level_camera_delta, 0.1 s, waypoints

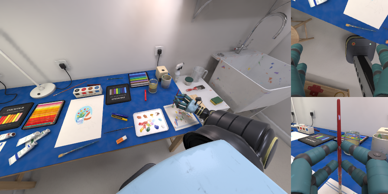R 206 488 417, -76 0 65, 65 0 76, 3, tips 19 -10 131, 19 10 131, -19 10 131, -19 -10 131. L -503 209 79, 0 100 0, 83 0 56, 112, tips 19 66 131, 19 -66 131, -19 -66 131, -19 66 131. Base. Head -34 49. Camera 614, 0 75 66, 100 0 0

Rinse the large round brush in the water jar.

R494502490500499499497t500502498i500495498m500495498r500504498 L500500500500500500500 E501500
